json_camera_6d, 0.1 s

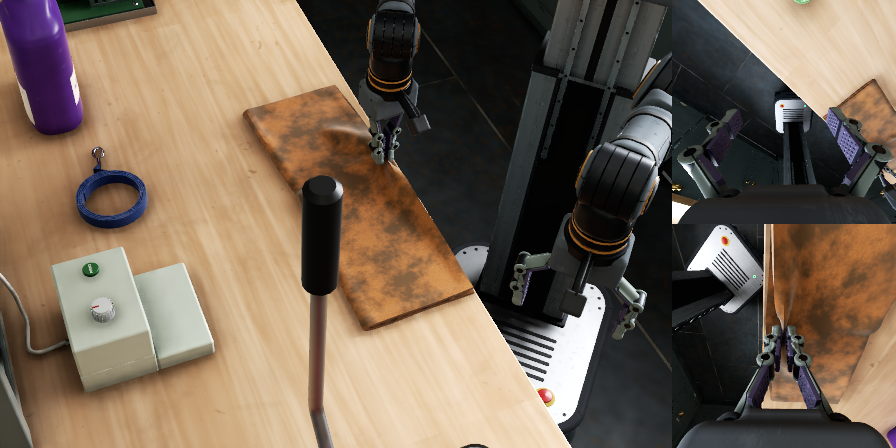R 75 -116 1498, -3 65 76, -89 33 -32, 5. L 273 108 1110, -3 66 75, -92 -31 23, 106. Camera 1103, 3 -66 -75
{"right": {"position": [0.075, -0.116, 1.498], "rotation": [0.455, 0.683, -0.572, -0.890, 0.329, -0.315], "gripper": 0.005}, "left": {"position": [0.273, 0.108, 1.110], "rotation": [-0.390, 0.687, -0.613, -0.920, -0.314, 0.234], "gripper": 0.106}}

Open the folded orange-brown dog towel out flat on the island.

{"right": {"position": [0.046, -0.135, 1.454], "rotation": [0.448, 0.712, -0.540, -0.891, 0.403, -0.208], "gripper": 0.004}, "left": {"position": [0.273, 0.108, 1.110], "rotation": [-0.390, 0.687, -0.613, -0.920, -0.313, 0.235], "gripper": 0.106}}
